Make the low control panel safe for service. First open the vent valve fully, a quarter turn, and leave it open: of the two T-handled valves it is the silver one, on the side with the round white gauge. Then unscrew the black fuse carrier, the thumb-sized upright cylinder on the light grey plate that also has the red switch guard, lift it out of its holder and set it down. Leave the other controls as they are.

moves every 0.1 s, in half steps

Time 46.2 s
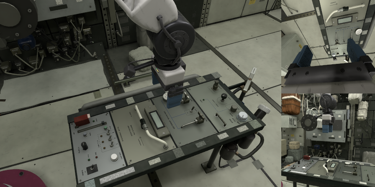C545 R513608354500600500466500594094e417437331

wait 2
R500502503500502500500
R504506508500506500500
R508510512500510500495
R512518520500516500500
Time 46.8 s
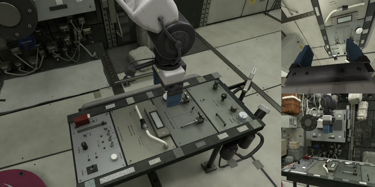C545 R514609355500600500470500595089e418438332

R517524530500522500497
R522530536500528500500
R525536542500534500496
R527540543500536500500
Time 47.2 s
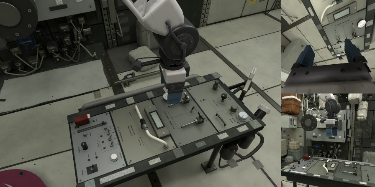C545 R517614361500600500486500599082e423444337

R528542541500536500496
R529540543501538498500
R527540546501538498496
R527540546500538500500
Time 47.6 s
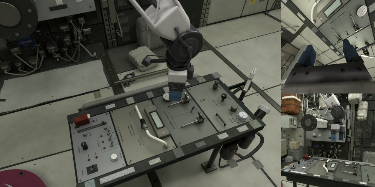C545 R524624372500600500517500598074e430453343

R527540546500538500496
R526540547500536500500
R528540547501536498496
R530542546501538498500
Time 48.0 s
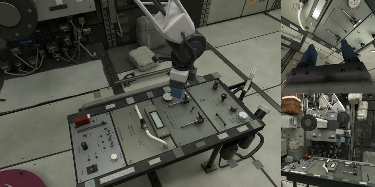C545 R529631381499600500540500591066e436462349

R530540546500538500496
R528540547500536500500
R527542546500536500496
R528542547500538497500
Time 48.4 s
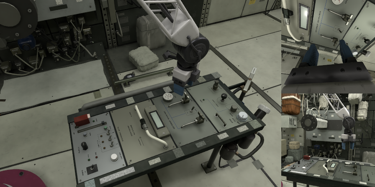C545 R536641392499600500567501574058e441473356

R528540547500538497496
R527540546500536500500
R528538541500536500497
R526536540501534498500
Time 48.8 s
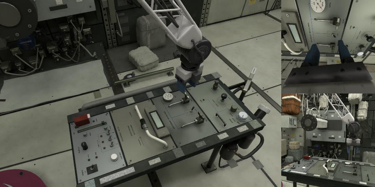C545 R541649401500600499583501556051e445484362

R522532539501530498500
R517526533500524500500
R512520523500518500500
R507514514501512498500
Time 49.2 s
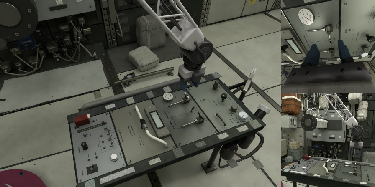C545 R546655409500600500593500537051e448491366

R503506505501506498503
hold
R500500500
hold
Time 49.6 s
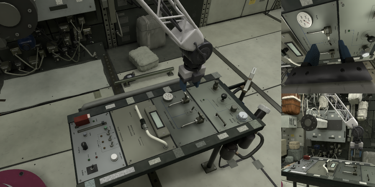C545 R546656410500600500594500534054e448492366

R500500500500500500496
hold
hold
R500500500500500500506
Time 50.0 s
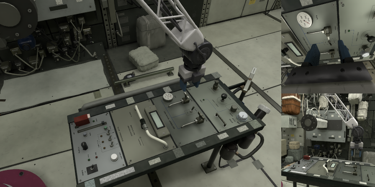C545 R546656410500600500594500534050e448492366

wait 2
R500502500
R500504500
R500510500500500500503
R500520500500500500494
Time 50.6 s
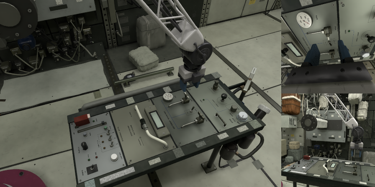C545 R546657410500600500594500534050e448493366

R497532503
R498540506500500500487
R498544506
R501544506500500500486
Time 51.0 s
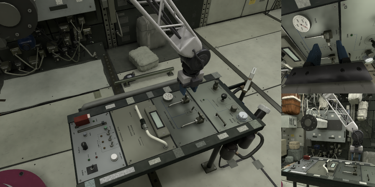C545 R546665411500600500594500534040e450499368

R499544504
R497542500
R500532500
R501524498
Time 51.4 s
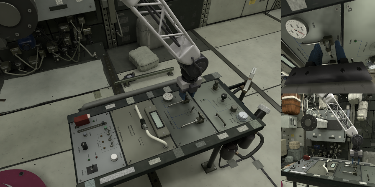C545 R546673411500600500594500534036e452505369

R500516500
R500506500500500500503
hold
hold
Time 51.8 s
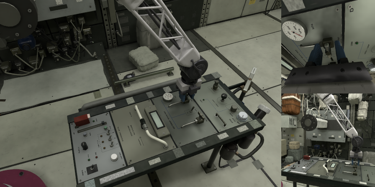C545 R546675411500600500594500534036e453507369

R500500500
R500500500500500500495
hold
hold
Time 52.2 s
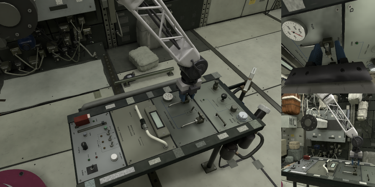C545 R546675411500600500594500534035e453507369

hold
hold
hold
R500500500500500500466
hold
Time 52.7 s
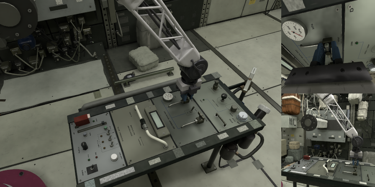C545 R546675411500600500594500534015e453507369

hold
hold
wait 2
R498500499500494500500
R498502499500488500500
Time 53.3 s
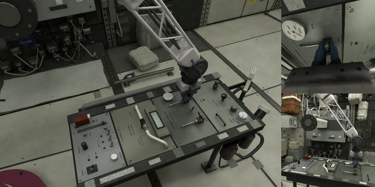C545 R546675411500600500594500535015e453507369

R498502499500478500500
R498502499500470500500
R500502500500466500500
R500500500500466500500
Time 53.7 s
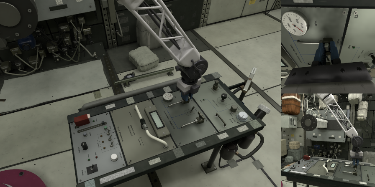C545 R546675411500600500584500555015e453507369

R500500500500474500500
R500500500500482500500
R500500500500490500500
hold
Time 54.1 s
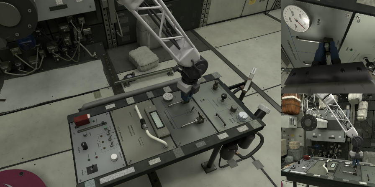C545 R546675411500600500577500564015e453507369

hold
R500502500500496500500
R500502500500492500500
R500502500500484500500
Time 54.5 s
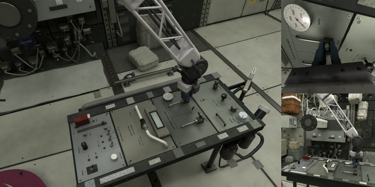C545 R546675411500600500574500567015e453507369

R500502500500472500500
R500502500500460500500
R500502500500452500500
R500502500500446500500
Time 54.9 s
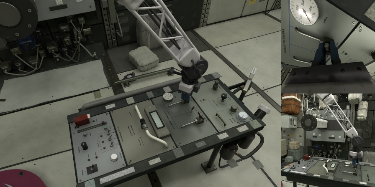C545 R546675411500600500551500586015e453507369

R500502500500444500500
R500502500500444500500
R500502500500444500500
R500502500500444500500
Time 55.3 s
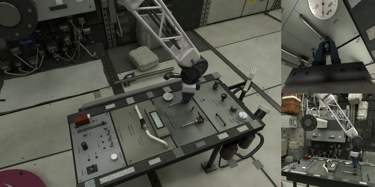C545 R545675411500600500518500598015e453507369

R500502500500446500500
R500502500500446500500
R500500497500448500500
R500500497500454500500
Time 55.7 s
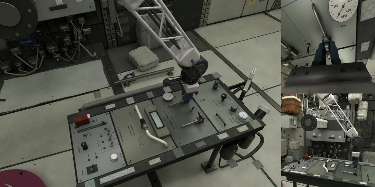C545 R545675411500600500479500598015e453507369

R500500497500464500500
R500500497500478500500
R500500497500490500500
R500500497500496500500
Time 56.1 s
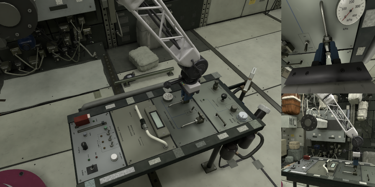C545 R545675411500600500462500593015e453507369

hold
hold
R500500497500500500521
hold
hold
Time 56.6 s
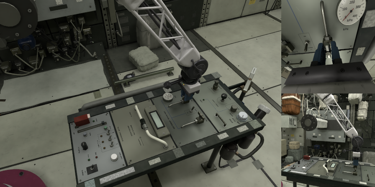C545 R545675411500600500461500592018e453507369

hold
R500500500
hold
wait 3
R500496500
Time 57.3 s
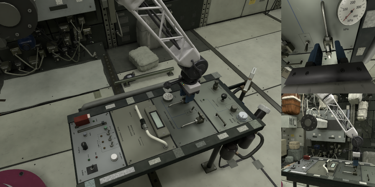C545 R545675410500600500461500592036e453507369

R500490500
R500482500
R500470500
R500458500
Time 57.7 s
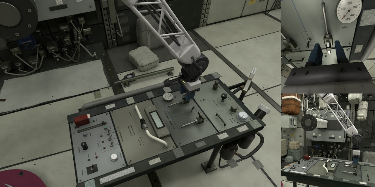C545 R545670410500600500461500592036e452504369

R500448500
R497444497
R482448490
R466454482500504500500
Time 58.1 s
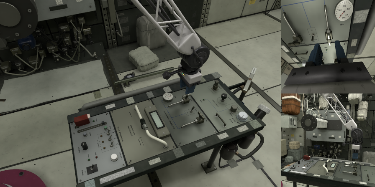C545 R543659409500600500462500592036e448495367

R452466476500510500500
R445480472499516502500
R441490471499526502500
R439494470500532500505
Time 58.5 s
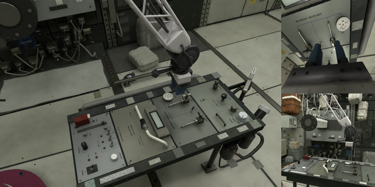C545 R531655403500600500476500597036e443484364

R439498470500536500500
R442500470500538500500
R443502471500538500500e486468491
R442502473500538500500
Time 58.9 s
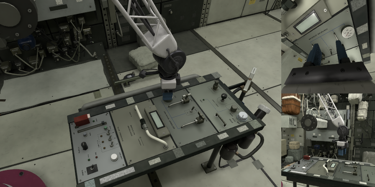C545 R519655397501600500503500600041e439477362

R442500473499538502500
R441504471499538502500
R441506471500538500500
R442504470500538500503
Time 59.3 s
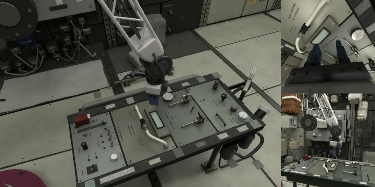C545 R506656391501600500531500595041e435471360

R442504467502538501500
R443502468500538500500
R443502468500538500500
R440504469500536500497
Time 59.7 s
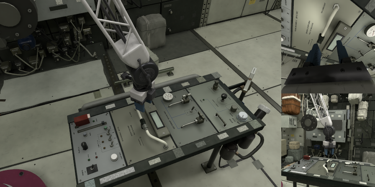C545 R494657384501600500557500582044e432467357

R440504469500536500500
R439504470500538500500
R436504470499538502508
R441502471500538500500
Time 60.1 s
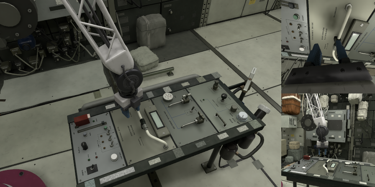C545 R483657378501600500575500566041e428463355

R441502471500538500500
R439502470500538500500
R442502470500538500500
R443502468502538501500
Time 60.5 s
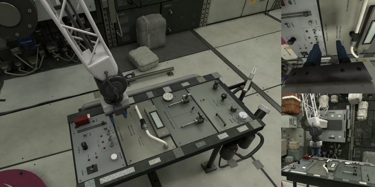C545 R469658371501600500592499539042e424460353

R443502468502538501500
R443502468500538500500
R442504470499538502505
R441506471499538502500
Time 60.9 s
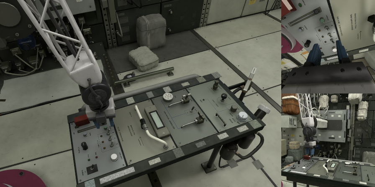C545 R457659364500600500599500512042e422457350

R439504470500538500500
R439504470500538500503
R439504470500538500500
R445500472500538500500
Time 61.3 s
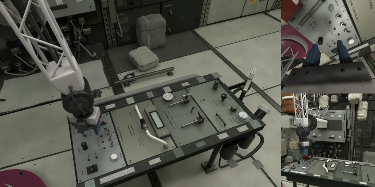C545 R444659357500600500599500483047e419456348

R452500476500536500500
R459504481500534500500
R470502486500528500500
R478502489499520502500
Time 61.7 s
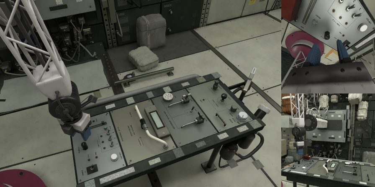C545 R437659354501600500593500463045e417455346

R487502494500512500500
R494502498500506500500
R498500499
hold
hold
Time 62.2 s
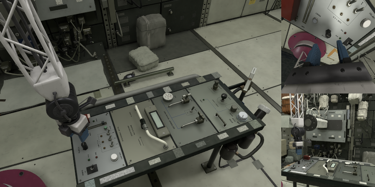C545 R435660353500600500591500458045e417455346

R500502500500504500500
R502504501500508500500
R502508501500516500500
R502512501500524500503
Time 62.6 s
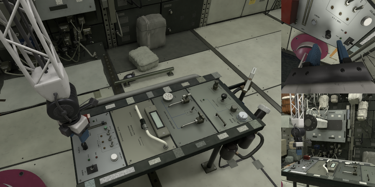C545 R435661353500600500587500450045e418456346

R500518500500528500500
R501524498500528500500e541520513
R500530497500528500494e556526518
R501536498500530500500
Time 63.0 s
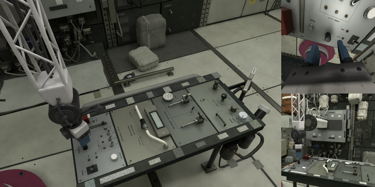C545 R436665353500600500576500435048e425460349

R503540500500532500491e509540502
R503542500500532500500e495542496
R503540500500526500500
R503534500500516500500e494536498
